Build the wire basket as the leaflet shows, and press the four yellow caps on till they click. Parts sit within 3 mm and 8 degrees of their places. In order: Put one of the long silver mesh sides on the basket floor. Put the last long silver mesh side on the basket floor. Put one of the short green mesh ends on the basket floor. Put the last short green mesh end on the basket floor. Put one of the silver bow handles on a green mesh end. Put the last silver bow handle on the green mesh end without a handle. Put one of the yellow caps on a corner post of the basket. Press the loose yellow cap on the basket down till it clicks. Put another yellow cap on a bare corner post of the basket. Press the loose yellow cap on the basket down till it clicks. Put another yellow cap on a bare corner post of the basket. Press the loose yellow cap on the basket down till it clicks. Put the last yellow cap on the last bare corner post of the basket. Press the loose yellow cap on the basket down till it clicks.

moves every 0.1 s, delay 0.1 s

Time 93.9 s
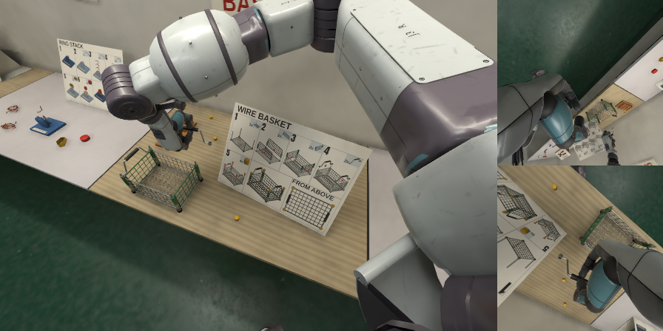C550 R454609380520544588485590459000t525545633i527570636m509556579e545526369 L322589265569498573494400503005t524460633i527424636m509446593e358530143 E473551

R491500467513461501500e511491499
R494502468512461502500
R497505470512461504500
R500508472511461506500
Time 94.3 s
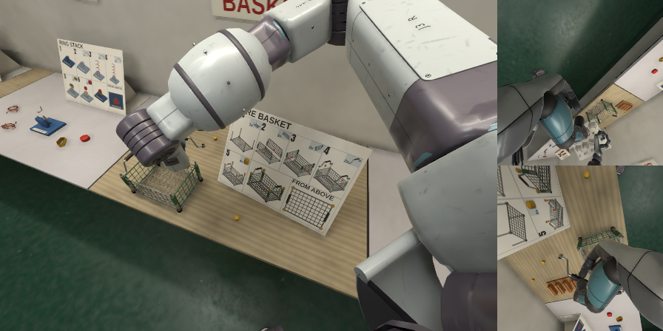C550 R448609366467526591503596474000t525545633i527570636m509556579e549522368 L322589265569498573494400503005t524460633i527424636m509446593e358530143 E473551

R503510474510461508500
R506513478509463509500e557517498
R507515483507466509500e559518495
R506515490504474507500t500505498i502492495e551519494
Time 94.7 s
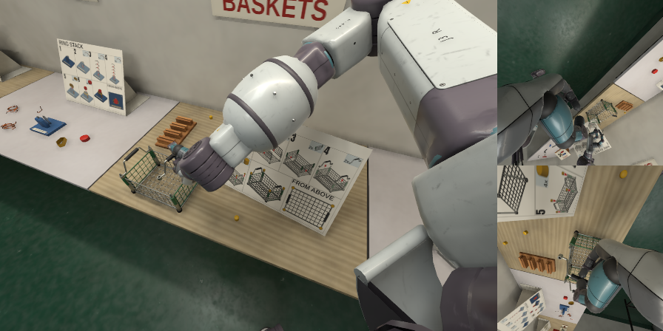C550 R447612353422507563501599490000t525545633i527570636m509556579e568527369 L322589265569498573494400503005t524460633i527424636m509446593e357530143 E473551

R505513496503482505500e542521494
R502508500501490503500e526515495
R501504502500496501500
hold
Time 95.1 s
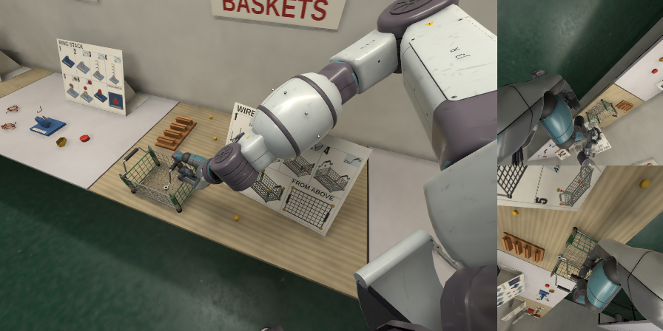C550 R448616350410500544497600493000t525544633i528570635m509556579e584535366 L322589265569498573494400503005t524460633i527424636m509446593e357530143 E473551

hold
R500500501500500500500
hold
R500500501
R500500501
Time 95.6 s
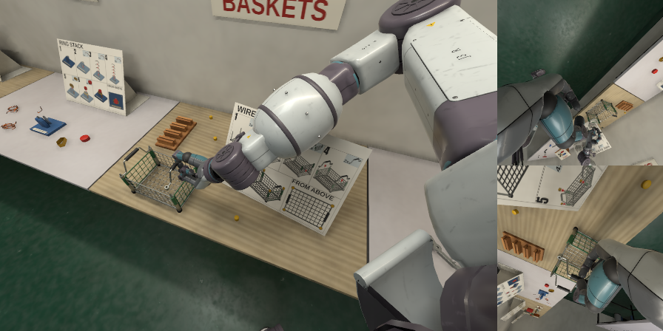C550 R448616351410500543497600493000t525544633i528570635m509556579e585535366 L322589265569498573494400503005t524460633i527424636m509446593e357530143 E473551

hold
hold
R501502499500502498500
R502504497500503497500
R502506496499504496500
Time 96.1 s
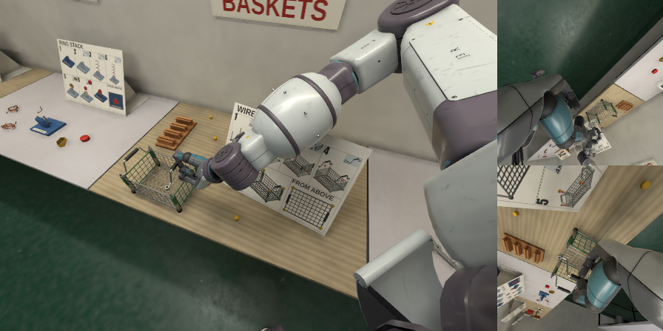C550 R448617351411502545498600493000t525544633i528570635m509556579e584535366 L322589265569498573494400503005t524460633i527424636m509446593e357530143 E473551

R501506496499504496500
hold
R500501499500501499500
hold
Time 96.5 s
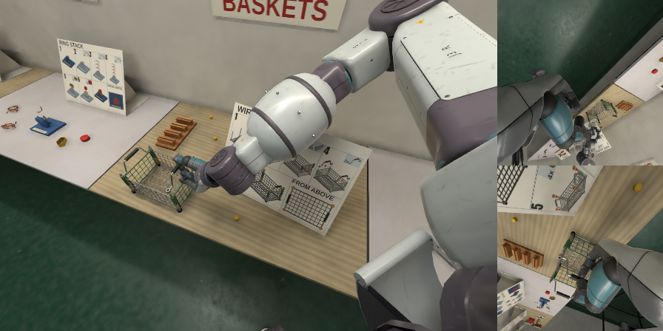C550 R449619350413506548502600492000t525544633i528570635m509556579e580534367 L322589265569498573494400503005t524460633i527424636m509446593e358530143 E473551

hold
hold
hold
R499500500
hold
